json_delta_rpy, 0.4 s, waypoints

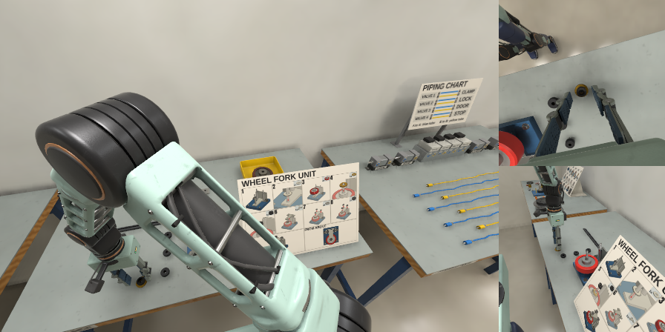R 323 396 42, 0 1 -100, 0 100 1, 48. Base. Camera 2 116 715, 73 -17 -66, -23 -97 0

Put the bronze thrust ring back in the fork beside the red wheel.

{"arm": {"position": {"x": 1.0, "y": -1.0, "z": -22.5}, "rotation": {"roll": -0.1, "pitch": 0.1, "yaw": 0.0}}, "base": {"forward": -0.1, "left": 0.1, "turn_left": 0.0}}
